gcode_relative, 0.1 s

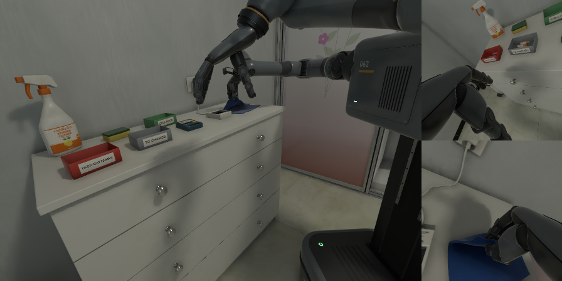R 488 -529 221, 1 0 -100, 26 -96 1, 1, tips 16 40 122, 24 57 124, 6 58 124, -13 54 121. L 550 95 330, 0 0 -100, -100 0 0, 96, tips 17 13 122, 29 -106 123, 6 -107 125, -18 -107 121. Camera 569 550 390, 6 -93 -35, -100 -3 -9

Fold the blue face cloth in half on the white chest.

T1 G91 G1 X-6.0 Y4.9 Z-3.3 A0.0 B0.1 C-4.1 S0.4
